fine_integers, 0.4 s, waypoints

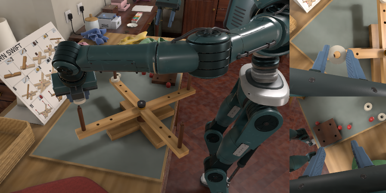R 423 -192 251, 13 48 -87, 97 -23 1, 54. L 591 408 221, 25 -44 -86, -86 -51 1, 35. Base. Camera 272 927 645, 17 -79 -59, -98 -21 0
42301,-19162,25148,-21736,-17181,-5923,5437,59086,40787,22129,24310,-13852,6501,3523,0,0,0

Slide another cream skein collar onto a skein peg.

42308,-19191,25135,-21697,-17052,-5862,5509,59273,41746,21427,24347,-13888,6479,0,-5,5,2
